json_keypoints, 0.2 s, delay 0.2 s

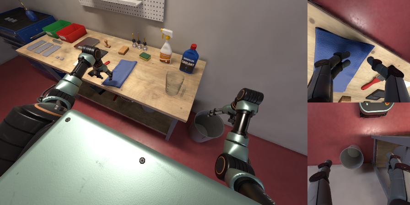R 544 -237 920, 0 0 -100, 0 100 0, 126, tips 0 -75 146, 12 74 147, -12 74 147. L 492 607 961, 12 15 -98, -46 88 8, 40, tips 0 29 145, 12 -28 147, -12 -28 147. Camera 116 31 1549, 48 23 -85, 43 -90 0
{"right": {"points": [544.3, -236.7, 1039.9, 544.0, -310.0, 920.0, 544.1, -163.9, 919.7], "thumb": [0.0, -74.9, 145.6], "index": [11.5, 73.6, 146.7], "middle": [-11.5, 73.6, 146.7]}, "left": {"points": [477.6, 589.3, 1079.1, 478.3, 633.7, 963.7, 505.8, 580.8, 959.0], "thumb": [0.0, 28.9, 145.2], "index": [11.5, -28.2, 146.6], "middle": [-11.5, -27.8, 146.5]}}

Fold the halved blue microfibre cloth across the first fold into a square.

{"right": {"points": [544.2, -236.8, 1040.0, 544.1, -309.9, 920.0, 544.2, -163.8, 919.9]}, "left": {"points": [479.0, 588.1, 1100.1, 465.3, 619.3, 980.4, 518.1, 579.7, 982.3], "thumb": [0.0, 32.0, 145.2], "index": [11.5, -31.1, 146.4], "middle": [-11.5, -31.0, 146.5]}}
